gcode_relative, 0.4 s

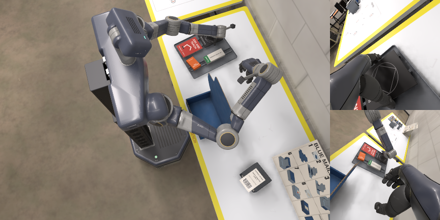R 526 -131 1215, 0 -2 -100, 0 100 -2, 49, tips 15 14 124, 21 77 125, 4 78 126, -12 79 122, -30 92 108. L 576 363 822, 0 -4 -100, 8 -100 4, 96, tips 8 0 125, 23 -126 114, 4 -122 122, -14 -125 114, -36 -120 90. Base. Camera 108 -586 2353, 0 34 -94, 95 -29 -10

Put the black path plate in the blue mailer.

T1 G91 G1 X0.0 Y0.0 Z0.0 A0.0 B0.0 C0.0 S49.2
T2 G91 G1 X-0.1 Y-0.2 Z10.4 A0.0 B0.0 C0.0 S93.8
